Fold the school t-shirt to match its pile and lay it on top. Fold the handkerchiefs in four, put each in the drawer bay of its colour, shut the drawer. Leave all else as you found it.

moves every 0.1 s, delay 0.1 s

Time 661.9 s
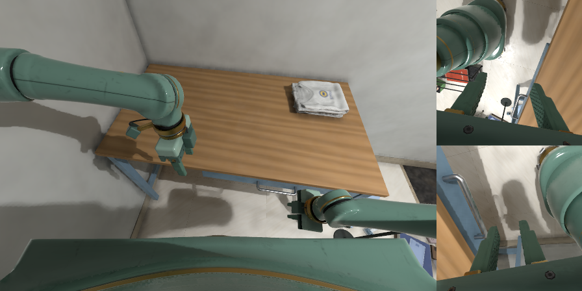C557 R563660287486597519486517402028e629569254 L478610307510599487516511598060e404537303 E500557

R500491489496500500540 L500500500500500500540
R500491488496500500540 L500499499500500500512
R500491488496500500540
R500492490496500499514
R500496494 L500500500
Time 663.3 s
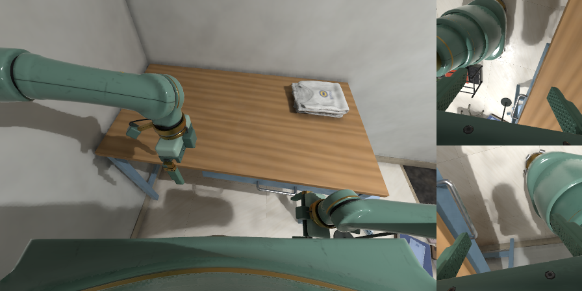C557 R563654280486598511486509401110e631566253 L478610307510599487516511598110e404537303 E500557

done
